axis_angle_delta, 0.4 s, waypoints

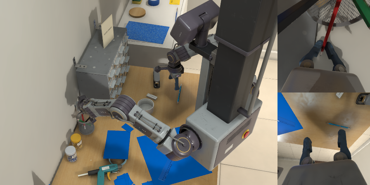R 384 -128 186, -1 -2 -100, 90 -44 0, 72. L 631 294 146, 77 -17 -61, 28 96 9, 4. Base. Camera -455 853 1400, 53 -47 -71, -67 -74 -2

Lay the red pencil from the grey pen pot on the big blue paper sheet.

right position: 0.0 0.0 0.0
left position: -0.2 -0.4 10.2; rotation: -0.42 -0.91 0.01 4.7; gripper: 0.0
